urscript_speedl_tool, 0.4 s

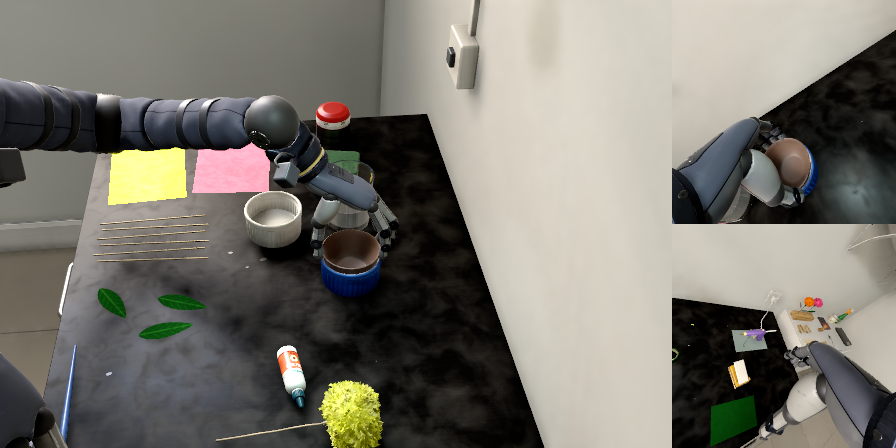R -205 468 282, 0 100 0, 78 0 -63, 96, tips 15 -12 123, 21 106 124, 4 106 125, -13 107 122, -28 104 102. L 24 758 819, 1 99 -17, -100 0 -5, 77, tips 15 -1 124, 21 -92 125, 4 -94 125, -12 -89 121, -28 -90 109. Camera 1569, 0 65 76, 100 0 0

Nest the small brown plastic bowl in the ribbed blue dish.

speedl(in_tool([0.000, 0.000, 0.000, 0.00, 0.00, 0.00]), a=5) # right
rq_move(0) # right
set_thumb([0.000, 0.000, 0.000]) # right
set_index([0.000, 0.000, 0.000]) # right
set_middle([0.000, 0.000, 0.000]) # right
set_ring([0.000, 0.000, 0.000]) # right
set_little([0.000, 0.000, 0.000]) # right
speedl(in_tool([0.000, 0.001, 0.002, 0.00, 0.00, 0.00]), a=5) # left
rq_move(36) # left
set_thumb([-0.001, 0.041, -0.003]) # left
set_index([0.000, -0.025, -0.003]) # left
set_middle([0.000, -0.016, 0.000]) # left
set_ring([0.000, -0.013, 0.000]) # left
set_little([0.000, -0.007, -0.003]) # left
